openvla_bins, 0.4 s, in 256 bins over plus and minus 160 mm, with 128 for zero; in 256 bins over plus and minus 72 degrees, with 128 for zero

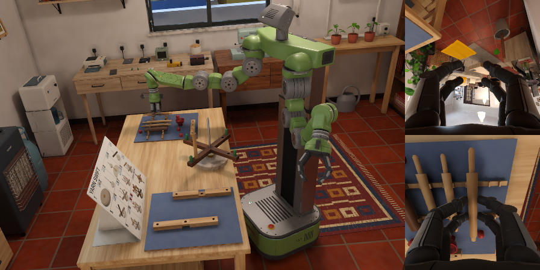R -292 -140 2240, 7 87 50, 1 -50 87, 12, tips 18 -13 146, 18 15 147, -18 15 147, -18 -13 146. L 398 159 1257, -25 95 -21, 91 15 -40, 37, tips 19 27 146, 18 -26 146, -18 -26 146, -18 26 147. Base. Camera 1032, -7 -87 -50

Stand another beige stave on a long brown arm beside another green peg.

128 121 123 128 128 128 0 128 128 128 128 128 128 128 128 128 128 128 128 128 128 128 128 128 128 74 128 128 128 128 128 128 128 128 128 128 128 128 128 128 128
